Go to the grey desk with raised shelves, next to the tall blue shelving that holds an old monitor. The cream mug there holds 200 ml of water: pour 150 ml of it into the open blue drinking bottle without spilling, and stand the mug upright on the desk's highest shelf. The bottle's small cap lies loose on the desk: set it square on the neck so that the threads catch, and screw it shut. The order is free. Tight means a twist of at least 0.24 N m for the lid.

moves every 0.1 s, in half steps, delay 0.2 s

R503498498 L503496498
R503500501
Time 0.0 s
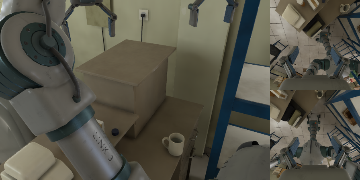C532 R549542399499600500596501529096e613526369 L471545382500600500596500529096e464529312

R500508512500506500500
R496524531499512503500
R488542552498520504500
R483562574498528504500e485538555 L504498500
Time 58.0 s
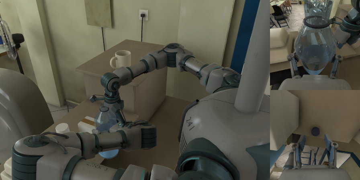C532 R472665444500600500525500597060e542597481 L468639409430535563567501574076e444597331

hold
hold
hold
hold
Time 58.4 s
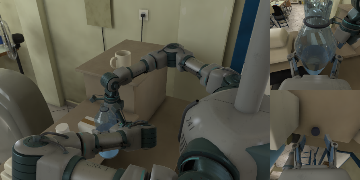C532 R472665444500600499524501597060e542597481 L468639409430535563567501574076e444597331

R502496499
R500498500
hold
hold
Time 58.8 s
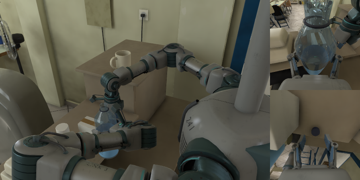C532 R472665444500600499524501597060e542597481 L468639409430535563567501574076e444597331

hold
R503504498
R503514498e496502498
R502528499
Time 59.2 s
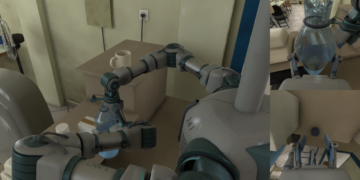C532 R472665445500600499524501597060e542597481 L468639409430535563567501574076e444597331

R500534500
R502534499
R502526496
R502516496
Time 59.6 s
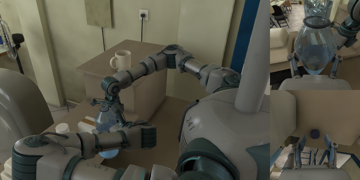C532 R472671445500600500524500597060e542599481 L468639409430535563567501574076e444597331

R502510499
hold
hold
hold
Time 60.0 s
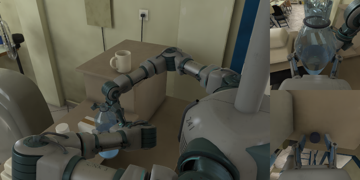C532 R472676445500600500524500597060e541602481 L468639409430535563567501574076e444597331

R502496496500500500460
R502496496500500500460
R501496497500500500460
R501498497500500500460
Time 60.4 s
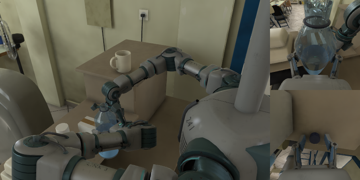C532 R472676445500600499524501597057e541602481 L468639409430535563567501574076e444597331

R501498497500500500490
R501496497501500502490
R501496497501500502490
hold
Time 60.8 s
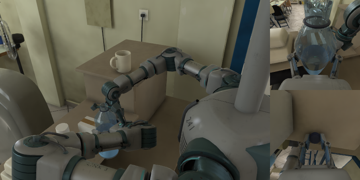C532 R472676445500600499524501597032e541602481 L468639409430535563567501574076e444597331

R503498498
hold
hold
hold
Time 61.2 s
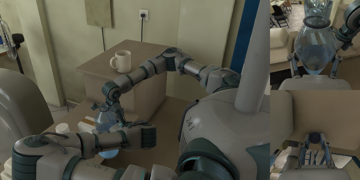C532 R472676445499600500524501597032e542602481 L468639409430535563567501574076e444597331

hold
R501488497
R501478497
R501460497
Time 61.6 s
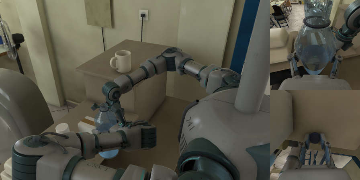C532 R472676445499600500524501597032e542602481 L468639409430535563567501574076e444597331

R502444496
R501424494
R501412490
R500406486501500497500
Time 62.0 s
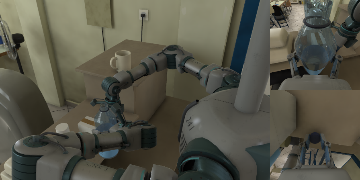C532 R472669445499600500524501597032e543598482 L467639409430535563567501574076e444597331

R499404484e494452490
R498402482
R500400481500500500500
R501400478
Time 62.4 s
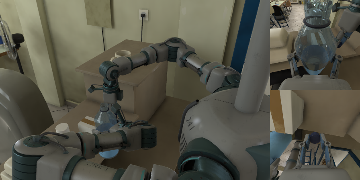C532 R472652443500600500524500597032e543589481 L468639409430535563567501574076e444597331

R501400478
R499400479
R499406477e488454477
R500416469e487456475
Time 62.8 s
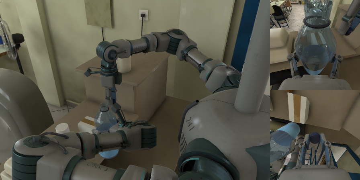C532 R472630440499600500524500597032e542579478 L468639409430535563567501574076e444597331

R499432461e480464472
R498450449
R498468440
R498480440
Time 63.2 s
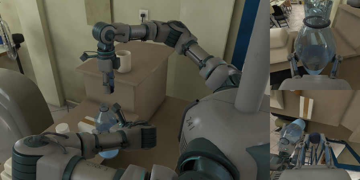C532 R472610433500600500524500597032e540569473 L468639409430535563567501574076e444597331

R498488444
R499492461
R501494476
R501496487
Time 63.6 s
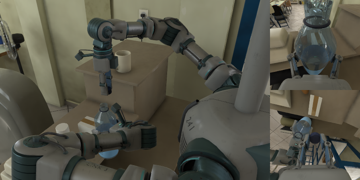C532 R471605421500600500524500597032e534566467 L467639409430535563567501574076e444597331

hold
hold
hold
hold
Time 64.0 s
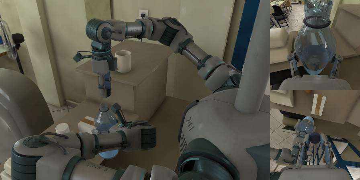C532 R471605418500600500524500597032e533565466 L467639409430535563567500574076e444597331

hold
hold
R504498500
hold
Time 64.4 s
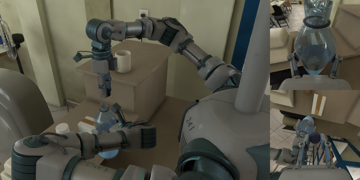C532 R471605418500600500524500597032e533565466 L467639409430535563567501574076e444597331

hold
hold
R503496493
R500496486
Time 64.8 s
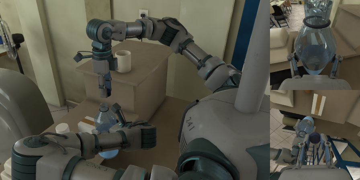C532 R471605418500600500524500597032e533565466 L467639409430535563567501574076e444597331

R498498475
R499498465
R499498461
R500500462
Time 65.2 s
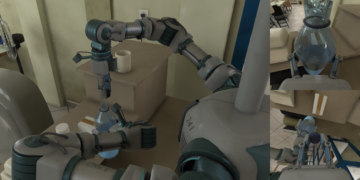C532 R471605416500600500524500597032e532565465 L467639409430535563567501574076e444597331

R499502468e487494482
R501502476
R502500485
R504498491
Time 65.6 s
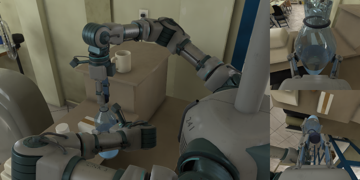C532 R470606408500600500524500597032e528564461 L467639409430535563567501574076e444597331

R502498496
hold
hold
hold
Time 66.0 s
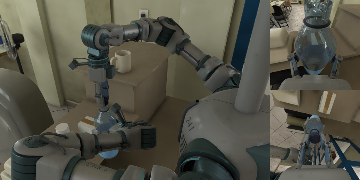C532 R470606406500600500524500597032e528563459 L467639409430535563567500574076e444597331

hold
R503498498
R502500496
R501504497
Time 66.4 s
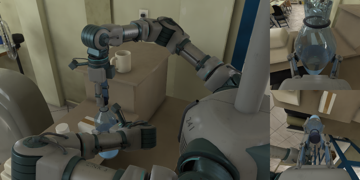C532 R470606406500600500524500597032e528563459 L467639409430535563567500574076e444597331

R502506499
R503506498
R503504498
R502504499
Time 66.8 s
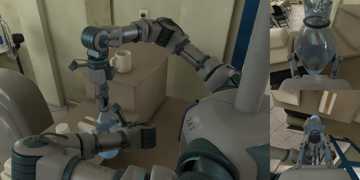C532 R469607405500600500524500597032e527564460 L467639409430535563567500574076e444597331

R502506499
R503506498
R503506498
R503506501
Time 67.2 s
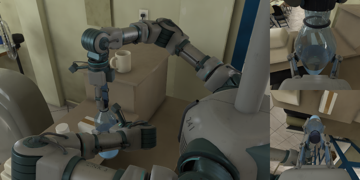C532 R469609405500600500524500597032e527565460 L467639409430535563567500574076e444597331

R502506499
R502506499
R503510498
R503496498 L503496498
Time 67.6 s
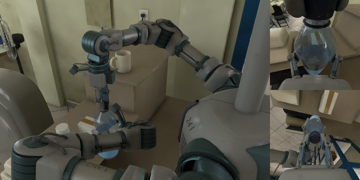C532 R469611405500600500524500597032e527566460 L467639409430535563567500574076e444597331

hold
L503496498
hold
hold
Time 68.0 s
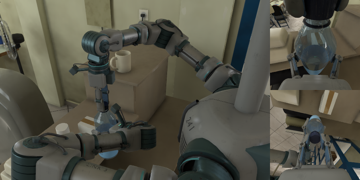C532 R469611405500600500524500597032e527566460 L467640409430534563567500574076e444597331

hold
R502498499500528500500
R502498499501558502500
R503498498501582502500
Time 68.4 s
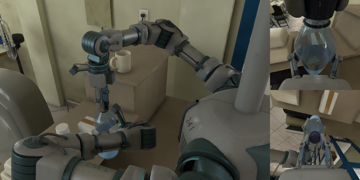C532 R469611405500600500524500597032e527566460 L467640409430534563567500574076e444597331

R503498498499598503500e510476494
R503498498499604503500
R502496499501606502500
R502498499501604502500e509474487
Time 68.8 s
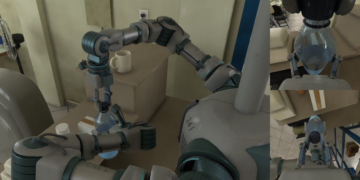C532 R469611405500600500566500575032e528562459 L467640409430534563567500574076e444597331

R502498499499604503500
R503498498499606503500
R503496498501606502500e509472485
R502498499501604502500
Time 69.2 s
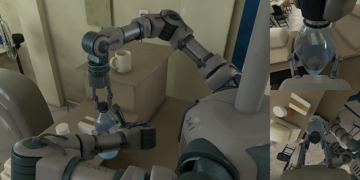C532 R469611405500600500600500495032e531556457 L467640409430535563567500574076e444597331

R502498499501604502500
R502498499501606502500e509470477
R502498499501606502500
R502496499501606502500
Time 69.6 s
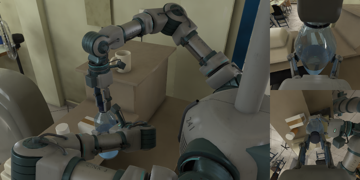C532 R470611405500600500566499425032e533550454 L467640409430535563567500574076e444597331

R503496498501604502500e510470470
R502498499501604502500
R502498499501606502500
R502496499501606502500e509470461
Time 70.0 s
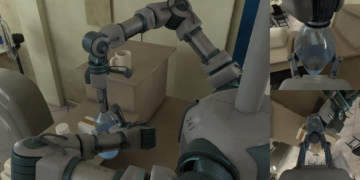C532 R469612405500600499492499400032e536543448 L467640409430535563567500574076e444597331

R503496501501602502500
R504496500501592502500
R503498498501582502500e501486476
R502498499503570501500e497496488
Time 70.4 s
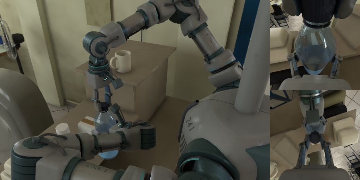C532 R469612405500600499423499436032e539536441 L467640409430535563567500574076e444597331

R501498502501558502500e493504500
R501498502501548502500e493506507
R503496501501540502500
R503496501500534500500
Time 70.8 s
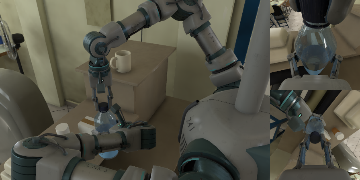C532 R469612405500600500401500485032e540534438 L467640409430535563567500574076e444597331

R503498498500528500500e494504499
R502496499501522502500e494508506
R503498501501516502500
hold
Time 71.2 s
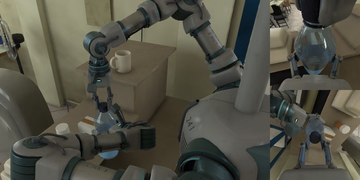C532 R469612405500600499400500508032e540534438 L467640409431535563568501574076e443597330

hold
hold
R503496501502504499530
hold
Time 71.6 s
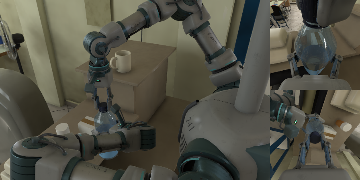C532 R469612405500600499401500516032e540534438 L467640409431535563568501573076e443597330

hold
R503498498
hold
hold
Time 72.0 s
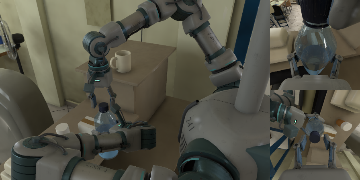C532 R469612405500600500401500517062e539534438 L467640409430535563567500574076e444597331

hold
hold
R503488501
R504478500498500501504
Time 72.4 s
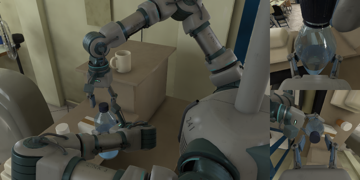C532 R469612405500600500402500517062e539534437 L467640409430535563567500574076e444597331

R504464500
R508450502500500500506
R515438509 L506496506
R523434518500500500512e527492516 L510494512500498500500
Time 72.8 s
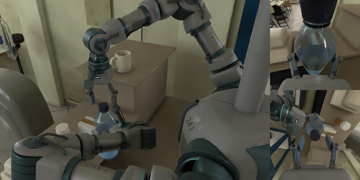C532 R470608405500600499402500517066e541533438 L467640409430535563567500574076e444597331

R533434526e529502534 L519494526500496500500
R540440534500500500515e533504541 L526496541500496500500
R541450535e533500529 L530498555500494500500
R535458530500500500507e529496520 L535496563500492500500
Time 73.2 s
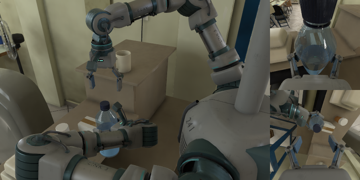C532 R473596408500600500401500517083e548531441 L468639411429535562566500575076e445598335

R526470519 L538496564500492500500
R516480511 L537494562500494500500
R507490503 L534496561500494500500e540506560
R502494499502500499500 L534496561502494499500e544506558
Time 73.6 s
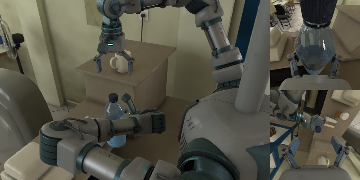C532 R481585415499600499401499517096e555530447 L476639425426535557561501579076e452601350

L534496561502494499500e547510556
R501498494 L532496558500492500500e550512553
L519494552500492500500e544506543
L500494545500490500500
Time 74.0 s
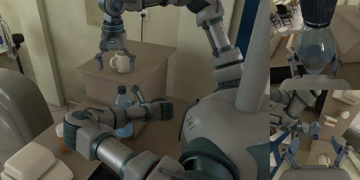C532 R482584417500600500401500517096e556530447 L482640438423535554557500582076e462603364

L473494536501486502500
L452496525503484501500
L436496519502482499500
L430496516500480500500e505500504
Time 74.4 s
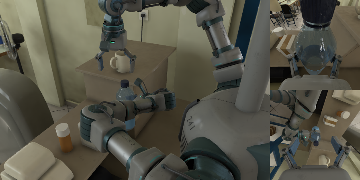C532 R482584416500600500401500517096e556530447 L483639450418535545549501587076e471604372

L429496514500480500500e505498504
L430494513500482500500e506502506
L430496513500486500500e504502502
L429496512501490502500
